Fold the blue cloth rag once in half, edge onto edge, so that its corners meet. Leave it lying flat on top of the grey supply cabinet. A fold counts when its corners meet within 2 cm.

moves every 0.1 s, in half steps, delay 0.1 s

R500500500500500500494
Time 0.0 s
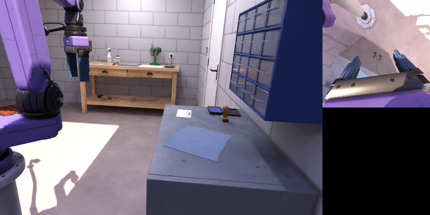C517 R433533423500600500436500577094e430464357

R515504500500504500500
R536510502500510500500
R560516506500518500500
R579520509500524500500
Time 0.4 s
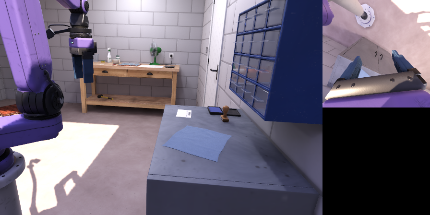C517 R439534423500600500440500580088e431464357

R592522510500526500500
R594524509499526498500
R594526509501526498500
R594526509502526499500
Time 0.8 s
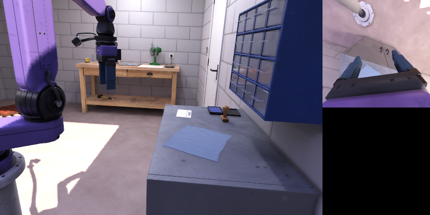C517 R459540426500600500457500590088e434463365

R594526509500526500500
R594526509499528498500
R592528510501528498500
R592528510501526498500
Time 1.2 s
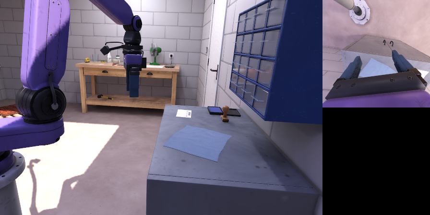C517 R480546427499600500477500597088e443464374

R592530510499526498500
R592532510500528500500
R590534510500526500500
R590536510499526498500
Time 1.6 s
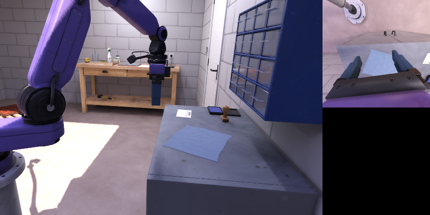C517 R500553429499600500498500600088e456469383

R590540510501528498500
R588544511501528498500
R584548510499526498500
R579552509500526500500
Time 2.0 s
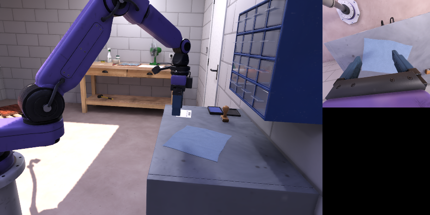C517 R520562431500600500518500598088e470479390

R575558510502526499500
R569566510501526498500
R555568510499524498500
R541566507499522498500
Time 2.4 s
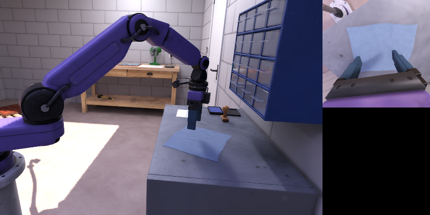C517 R536576432499600500538500593088e484493396

R526558505501516498500
R516544504502512499500
R507532504
R502524501499502498500
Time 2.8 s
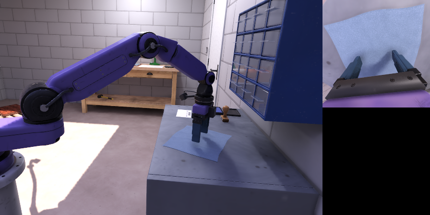C517 R542586433500600500548500588088e490504398

R501516502
R498510501500500500500
R500506500
hold
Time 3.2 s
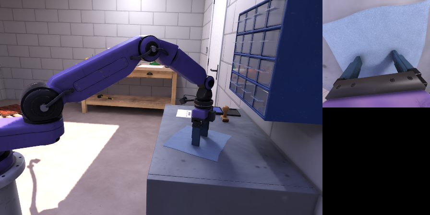C517 R542591433500600500549500587088e491506399

hold
hold
hold
R500504500
R500508500
hold
R500508500
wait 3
R496506495500496500500
R494504487500492500500
R490504480500490500500
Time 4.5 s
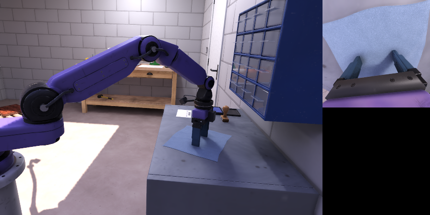C517 R542591433500600500547500588088e491506399

R487504477500490500500
R487504475500488500500
R489504474500488500500
R489504474500488500500
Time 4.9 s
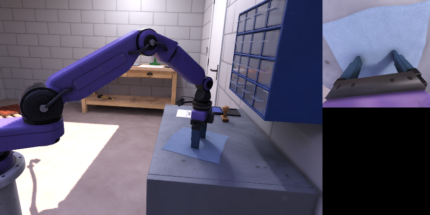C517 R539591429500600500540500592088e490501396

R486504473500486500500
R486504473501486502500
R489504474501488502500
R487504475500488500500
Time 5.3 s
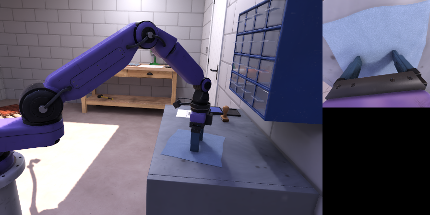C517 R537591423500600500531500595088e489497393

R487504475500488500500
R490504480500490500500
R493504483500492500500
R495504489
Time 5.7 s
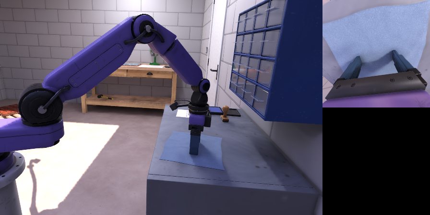C517 R535591418500600500523500597088e488494390

hold
hold
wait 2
R499494498
R498484501
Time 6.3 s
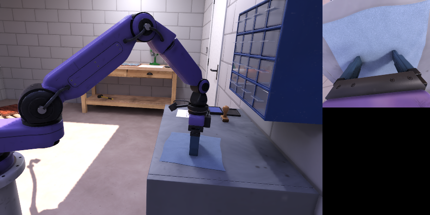C517 R534591417500600500521500598088e487493389

R502470514
R506460529500498500460
R511460553500498500460
R514464573502500499460
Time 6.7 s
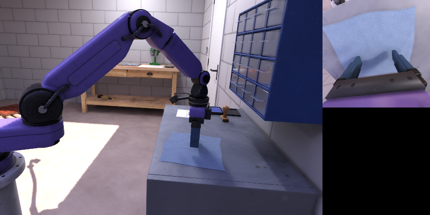C517 R535583422500600500520500598088e486492390

R515470583
R515478585502500499460
R514486571502500499472
R511494553
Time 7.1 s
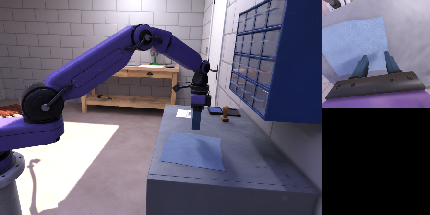C517 R538577440500600501520499598048e486499400

R508498535
R504500522
hold
hold
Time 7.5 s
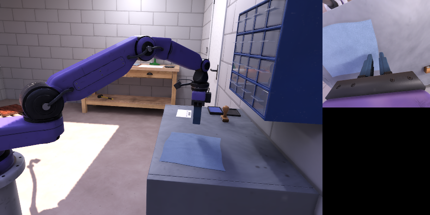C517 R540577446501600501521499598020e487506405

hold
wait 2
R502526501496500501500
R502552501490500503500
R502554501490500503500
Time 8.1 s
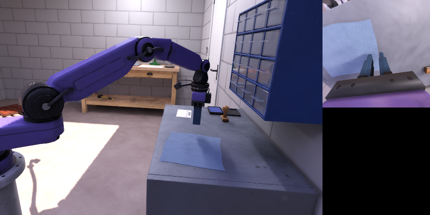C517 R540579446500600500521500598020e487508406

R502542499494502502500
R500530500
R501520502
R500514500
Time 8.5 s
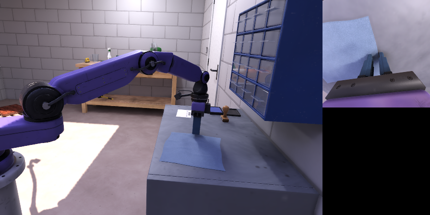C517 R540589447499600495521505598020e489516409

R500508500
R500504500
hold
hold
R500504500498500501493
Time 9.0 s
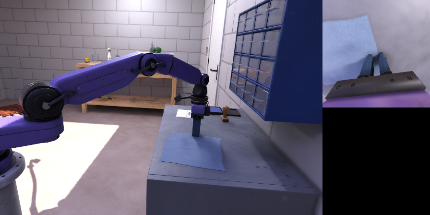C517 R540591447499600495521505598020e489517409

R500504500498500501488
hold
hold
R500504500500500500500
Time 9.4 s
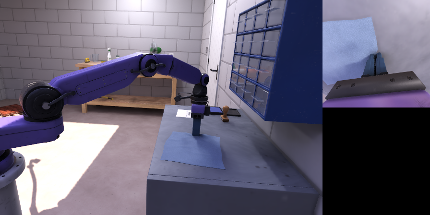C517 R540591447499600495521505598008e489518409

hold
hold
hold
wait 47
R499504498504500499500
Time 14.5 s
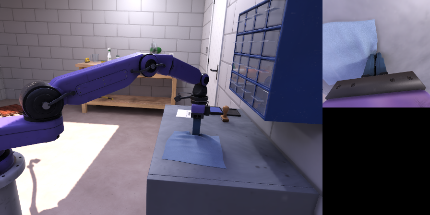C517 R540591447499600495521505598008e489518409

R499500498516500498500
R499496498528498494500e500440456
R499496498535500492500
R499496498537500492500
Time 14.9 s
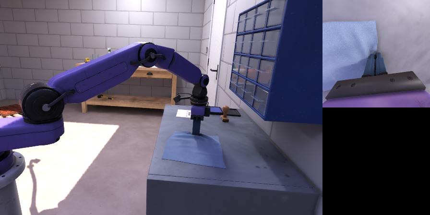C517 R540590447502600510521490597007e489510404

R498496499535500492495
R499496498536500494500
R499494496536500494500
R499494496535500492500
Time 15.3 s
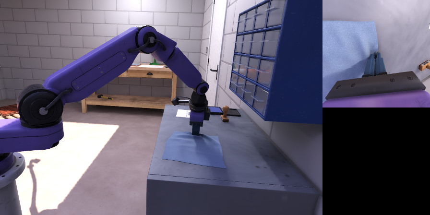C517 R540589446507593537520462591006e489500394

R501494496535500492500
R500494494535500492500
R498494494535500492500
R498494494535500492500
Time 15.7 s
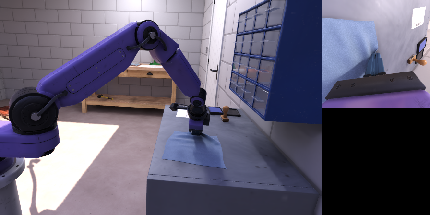C517 R539588445513579560517439577002e490498384

R500492492535498492500
R497492490537498492500
R496492487537500492500e512520470
R497494480533500493500e517514479
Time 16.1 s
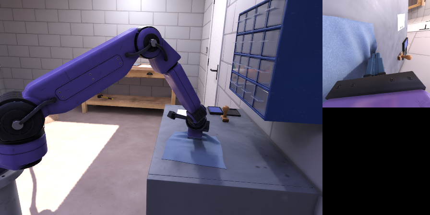C517 R539587443517559579512420558002e491502374

R497494466519500495500e514502477
R493498452508500498500e510488475
R489500437e508480469
R483500426e509476464
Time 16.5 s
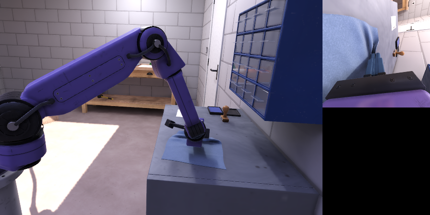C517 R537586434519548586510412547002e494502369

R482500420e510476460
R480500422e509480458
R482502420e508484454
R482502422e507486452
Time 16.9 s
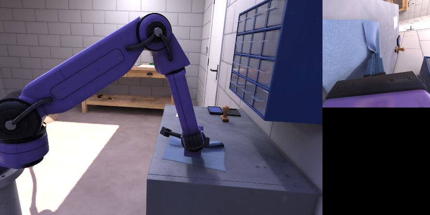C517 R533586416519548586510412547002e496497360

R484500428496500501500e502484456
R486500435492500502500e497482461
R490502449488500503500
R491502461487500504500
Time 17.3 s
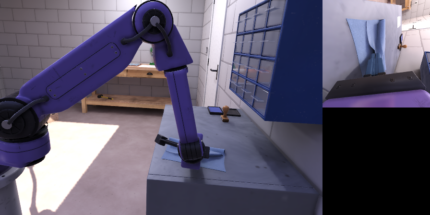C517 R530586400518552584511414550002e497494350

R494502471490500503500
R497502480494500502500
hold
R499500498
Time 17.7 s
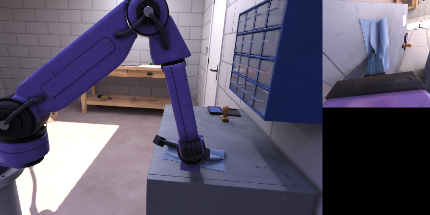C517 R529586395518557580512418556002e495491346

hold
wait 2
R500500494496494501500
R499500488494486502500
R497500482492484500500
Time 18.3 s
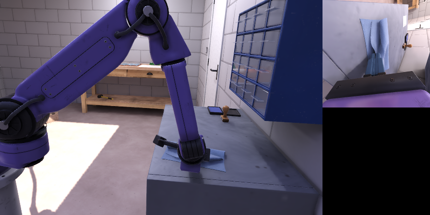C517 R529586394516558580512419557002e495491346

R497502482492486500500
R498502486492486500500
R499500490494488502500
R500500494496494501500
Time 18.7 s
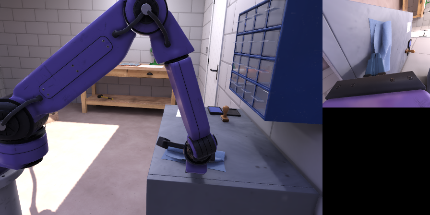C517 R528587391508562578506422562002e494490344

hold
hold
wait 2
R498500492
R497502488500500500512
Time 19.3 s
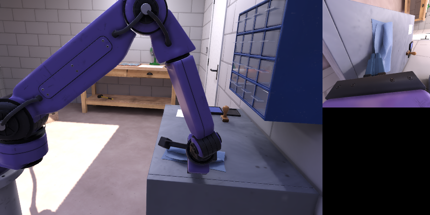C517 R528587390504564576504424564002e494490344

R499502490
hold
R500500500
hold
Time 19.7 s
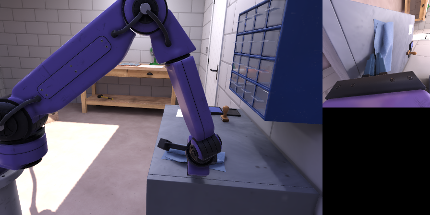C517 R528587388504564576504423564015e494490342

hold
R499498498
R499492490496500499500
R499484482492500500500
R497472474484500500500
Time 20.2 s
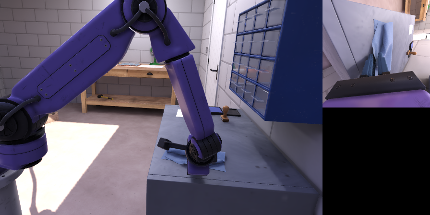C517 R528586387504565575503424565014e493489342

R497460468475500501506
R499452473469500502500
R499452482468500503500
R501460489468500503500
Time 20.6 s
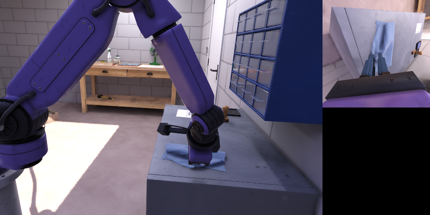C517 R527578381504578563504437577014e484480342

R503474495473500501500
R501488498485500500500
hold
R500500500
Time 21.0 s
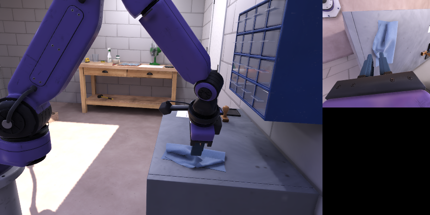C517 R527571379503588547504453588020e477475346

hold
hold
R507502510492494500500
R515504523484488500500
R519506532477484500500
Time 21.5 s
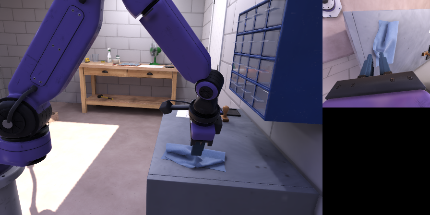C517 R528572380502589545503455589020e478475347

R522508535475480499500
R525512539472478497500
R528516540472480497500
R526520541474480495500
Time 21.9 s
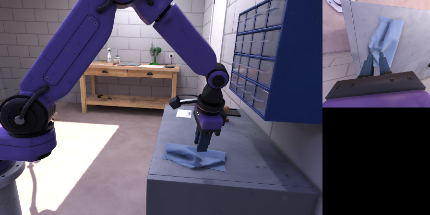C517 R533574388497596527489473596020e482479358

R525522539474478495500
R524524535476480494500
R521524531478484494500
R515522523484488494500
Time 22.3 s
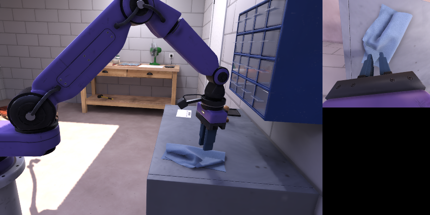C517 R539578396498600507473493596020e487485371

R511516516490490494500
R506508507
hold
R500500500
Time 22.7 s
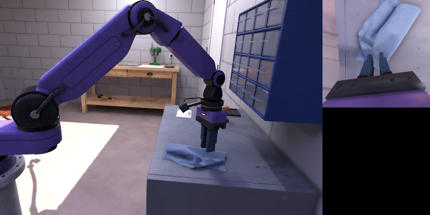C517 R541582400501600498466503594020e489489377

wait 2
R499514502
R499528504
R499530504
R501524502
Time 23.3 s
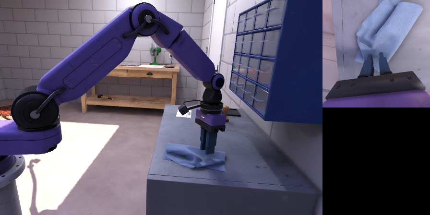C517 R541585400501600498466502594020e490491377

R500518500
R500514500
R500508500
R500504500
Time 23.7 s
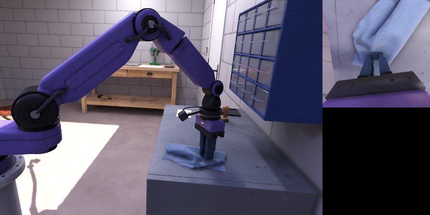C517 R541589401501600498466502594020e491493378

hold
hold
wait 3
R500500500498500501493
hold
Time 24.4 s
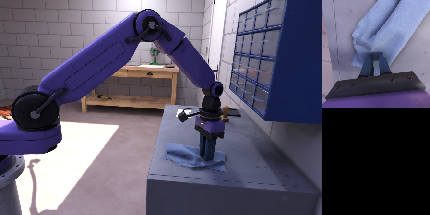C517 R541590401501600498466503594020e491493378

R500500500500500500500
hold
hold
hold
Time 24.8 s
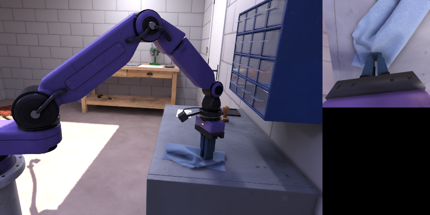C517 R541590401501600497466503594013e491493379

R500500500500500500495
hold
hold
hold
R500500500500500500495
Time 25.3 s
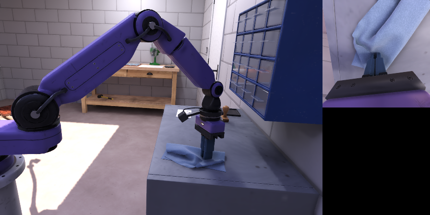C517 R541590401501600497466503594006e491493379

hold
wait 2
R499498498502500499500
R501492498503500497500
R501490498
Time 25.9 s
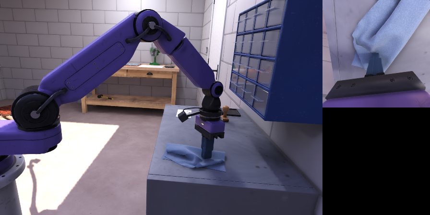C517 R541590401501600498466502594000e491493378

R502494499501500498500
hold
R500500500
hold
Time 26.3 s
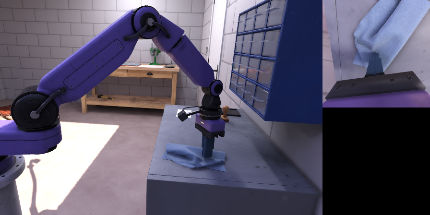C517 R542588400503600499466502594000e491491377

hold
R507492502500514500500
R516486504502528499500
R522490511505532495500
R523498514506534492500
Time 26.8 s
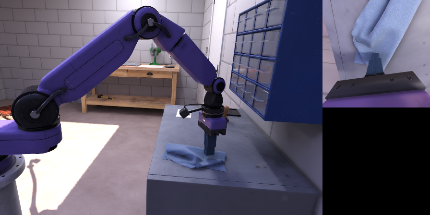C517 R544586401504600500479501598000e491492377

R521504515507534494500
R517508508507530496500
R509512502505520496500
R503514495501512498500
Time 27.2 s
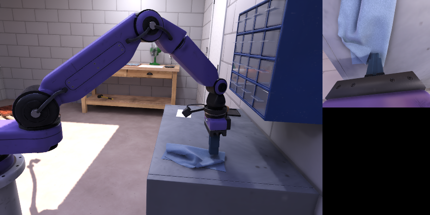C517 R548588403508600503503496600000e492493378

R499510490500506500500
R500504484
R500502477
R501500473
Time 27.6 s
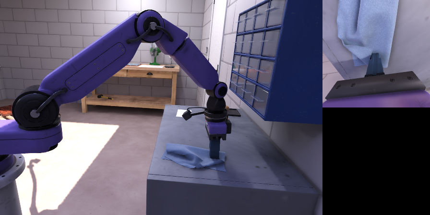C517 R548589401509600503507496600000e492493378

R502500470
R502500470
R500500471
R502500468
